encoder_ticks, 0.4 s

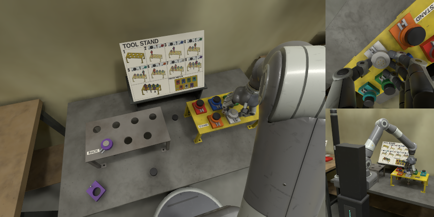R joints 12 34 -30 102 8 58 -114, 516 -310 182, 2 1 -100, 70 71 3, 42, tips 0 -32 175, 30 29 178, 0 34 179, -30 20 176. Torso joints 758. Base. Camera 222 151 839, 52 -14 -84, -27 -96 0
2180,2437,1706,3207,2142,2706,755,42,0,-32,175,30,29,178,0,34,179,-30,20,176,758,0,0,2048

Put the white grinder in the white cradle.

2182,2440,1708,3208,2145,2703,755,47,0,-35,175,30,32,178,0,37,179,-30,24,176,758,0,0,2048
